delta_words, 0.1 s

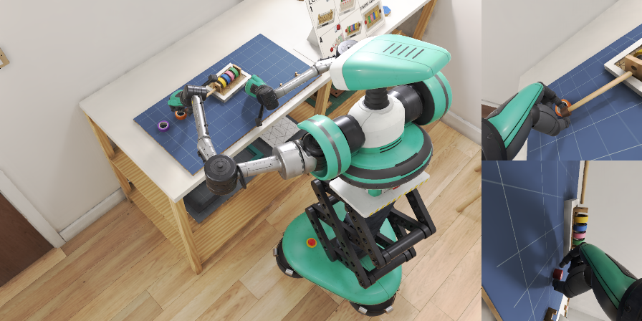R 48 1280 1200, 37 64 67, -88 0 48, 15, tips 15 27 124, 15 69 125, 6 44 74, -10 40 66, -21 39 60. L -239 1256 1072, 3 100 3, 74 0 -68, 8, tips 15 -30 124, 15 -61 125, 6 -45 62, -10 -43 56, -22 -42 51. Base. Camera 2105, -2 83 56, 100 2 0

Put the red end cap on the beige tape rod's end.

R right 0 close 5t500504500i500496500m500500501r500500500l501500500 L right 0 close 8t502486496i502513496m500500500r500501500l500500500 B500500500
